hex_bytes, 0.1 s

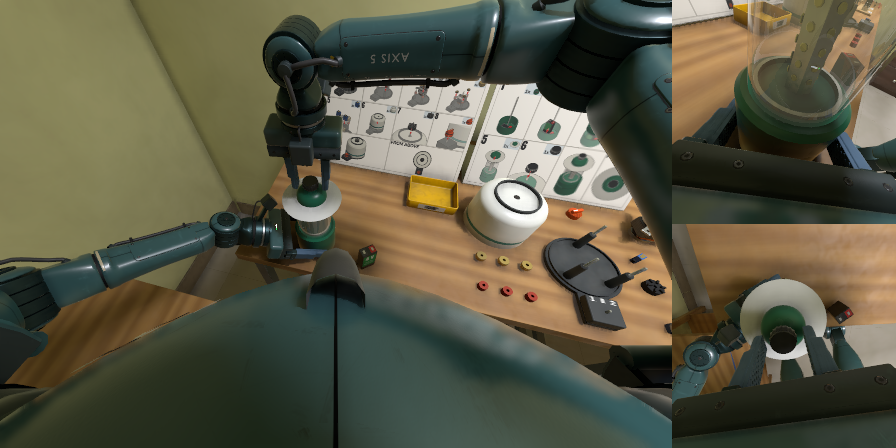R -47 338 332, 0 100 0, 100 0 -8, 44. L -44 526 334, 91 38 17, 18 0 -98, 90. Base. Head 0 55. Camera 550, 0 82 57, 100 0 0

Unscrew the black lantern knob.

800800800800800A8998D800800800800800800456800800800800800
